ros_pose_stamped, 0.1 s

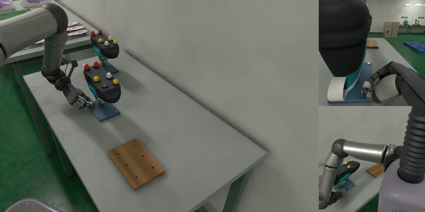R 425 -178 22, 43 -59 -69, -81 -59 0, 6, tips 13 25 105, 13 51 105, 5 37 58, -8 34 51. Base. Camera -194 -743 619, 73 31 -61, 40 -92 2
pose: {position: {x: 0.4248, y: -0.1777, z: 0.0222}, orientation: {x: 0.819, y: -0.416, z: 0.353, w: 0.179}}
gripper: {position: 0.0061}
thumb: {thumb_x: 0.0129, thumb_y: 0.0253, thumb_z: 0.1047}
index: {index_x: 0.0130, index_y: 0.0507, index_z: 0.1054}
middle: {middle_x: 0.0053, middle_y: 0.0371, middle_z: 0.0575}
ring: {ring_x: -0.0084, ring_y: 0.0343, ring_z: 0.0509}
base: {forward: 0.0000, left: 0.0000, turn_left: 0.000}

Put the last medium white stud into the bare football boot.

pose: {position: {x: 0.4240, y: -0.1766, z: 0.0264}, orientation: {x: 0.819, y: -0.416, z: 0.353, w: 0.179}}
gripper: {position: 0.0000}
thumb: {thumb_x: 0.0136, thumb_y: 0.0309, thumb_z: 0.1035}
index: {index_x: 0.0135, index_y: 0.0449, index_z: 0.1035}
middle: {middle_x: 0.0052, middle_y: 0.0370, middle_z: 0.0574}
ring: {ring_x: -0.0083, ring_y: 0.0350, ring_z: 0.0501}
base: {forward: -0.0001, left: -0.0001, turn_left: 0.000}
